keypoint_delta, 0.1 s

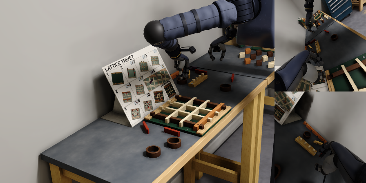R 402 733 2122, 0 100 0, -87 0 49, 28, tips 15 25 124, 23 68 125, 7 68 125, -10 40 66, -21 39 60. L 185 724 1858, 0 100 0, -49 0 -87, 23, tips 15 -28 124, 24 -66 126, 6 -66 126, -10 -40 66, -21 -39 59. Base. Camera 866, -2 39 92, 100 6 0

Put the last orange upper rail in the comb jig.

R500500500500500500500500500t500500500i500500500m500500500r500500499l500500500 L500500500498500496502500504t500500500i500500500m500499500r500499500l500500499 B510500551
